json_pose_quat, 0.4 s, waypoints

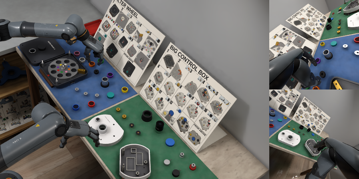R 465 -317 1073, 0 0 -100, 100 0 0, 96, tips 17 -13 122, 29 106 123, 6 107 125, -18 107 121. L 684 229 945, 0 0 -100, -87 49 0, 21, tips 17 -20 124, 26 -70 125, 6 -44 73, -13 -40 66. Base. Camera 291 -1117 2180, 30 64 -71, 93 -35 8
{"right": {"position": [0.465, -0.317, 1.073], "rotation": [0.000, 0.707, 0.707, 0.000], "gripper": 0.096, "thumb": [0.017, -0.013, 0.122], "index": [0.029, 0.106, 0.123], "middle": [0.006, 0.107, 0.125], "ring": [-0.018, 0.107, 0.121]}, "left": {"position": [0.684, 0.229, 0.945], "rotation": [0.002, 0.503, -0.864, 0.000], "gripper": 0.021, "thumb": [0.017, -0.020, 0.124], "index": [0.026, -0.070, 0.125], "middle": [0.006, -0.044, 0.073], "ring": [-0.013, -0.040, 0.066]}, "base": [0.000, 0.000, 0.000]}

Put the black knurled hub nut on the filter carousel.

{"left": {"position": [0.696, 0.230, 0.901], "rotation": [0.002, 0.354, -0.935, 0.000], "gripper": 0.024, "thumb": [0.016, -0.018, 0.124], "index": [0.026, -0.074, 0.125], "middle": [0.006, -0.044, 0.075], "ring": [-0.013, -0.040, 0.067]}}
